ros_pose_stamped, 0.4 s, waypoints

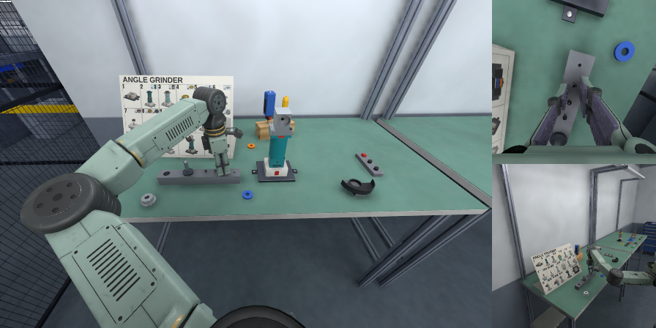R 720 170 62, 3 -6 -100, -91 -42 0, 20. Base. Head 9 39. Camera 241 13 482, 77 12 -63, 15 -99 0
pose: {position: {x: 0.7201, y: 0.1703, z: 0.0623}, orientation: {x: 0.843, y: -0.536, z: 0.029, w: 0.017}}
gripper: {position: 0.0200}
base: {forward: 0.0000, left: 0.0000, turn_left: 0.000}
head: {pan: 0.149, tilt: 0.679}

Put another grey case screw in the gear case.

pose: {position: {x: 0.7199, y: 0.1703, z: 0.0593}, orientation: {x: 0.842, y: -0.538, z: 0.029, w: 0.021}}
gripper: {position: 0.0070}
base: {forward: 0.0005, left: -0.0004, turn_left: 0.000}
